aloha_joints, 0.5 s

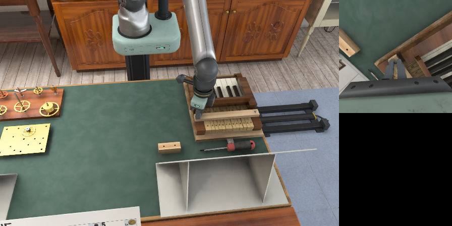R joints -37 46 -22 89 21 49 127, 576 218 72, -1 0 -100, -87 49 1, 8. Torso joints 495. Base. Camera 1243 6 891, -64 9 -76, 12 99 2
[-0.640, 0.800, -0.377, 1.555, 0.358, 0.862, 2.215, 0.07, 0.495, 0.000, 0.000, 0.000]

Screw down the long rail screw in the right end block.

[-0.619, 0.794, -0.346, 1.555, 0.328, 0.857, 2.110, 0.21, 0.495, 0.000, 0.000, 0.000]
